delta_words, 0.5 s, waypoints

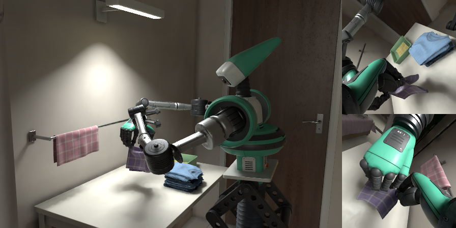R -186 382 1448, -2 100 -3, -47 -3 -88, 0, tips 19 50 119, 16 62 126, 4 53 124, -13 51 122, -27 52 109. L -115 383 1411, -17 98 14, -48 4 -88, 0, tips 12 -39 125, 20 -51 126, 2 -49 126, -13 -47 122, -28 -49 109. Base. Camera 1414, 0 15 99, 100 -1 0

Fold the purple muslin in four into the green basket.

R right 50 away 110 tipaway 0 open 1t501523486i504475490m501493496r500500500l500500500 L right 50 away 110 tipaway 0t508458477i499523489m504512493r500500500l500499500 B500500500
